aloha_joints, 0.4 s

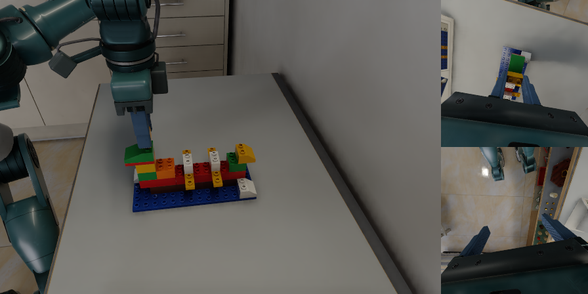R joints 114 17 -68 93 -62 115 -92, 351 -34 285, 0 0 -100, 0 100 0, 110. L joints 53 116 -36 127 114 -97 94, 247 431 148, 0 0 -100, -96 27 0, 30. Torso joints 253. Base. Camera 652 377 463, -68 32 -66, 41 91 2
[0.931, 2.016, -0.622, 2.208, 1.991, -1.688, 1.646, 0.28, 1.992, 0.291, -1.183, 1.631, -1.090, 2.013, -1.609, 1.00, 0.253, 0.000, 0.000, 0.000]

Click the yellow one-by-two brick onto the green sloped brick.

[0.932, 2.017, -0.645, 2.212, 1.978, -1.670, 1.633, 0.20, 1.992, 0.291, -1.183, 1.631, -1.090, 2.013, -1.609, 1.00, 0.253, 0.000, 0.000, 0.000]
